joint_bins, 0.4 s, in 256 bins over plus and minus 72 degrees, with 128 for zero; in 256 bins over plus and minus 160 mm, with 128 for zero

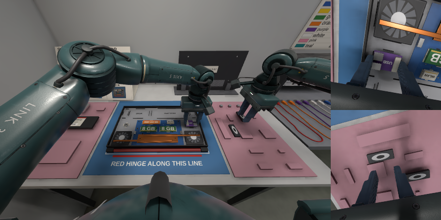R joints 109 68 -103 108 -82 93 -49, 420 -335 90, 0 0 -100, 100 -3 0, 30. L joints 106 -14 -112 63 -63 75 69, 449 -135 38, -1 0 -100, 3 100 0, 46. Torso joints 248. Base. Head -2 41. Camera 113 -3 402, 75 -3 -66, -4 -100 0

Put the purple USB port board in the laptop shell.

128 128 128 128 128 128 128 70 126 128 127 128 127 126 128 83 128 128 128 128 128 128
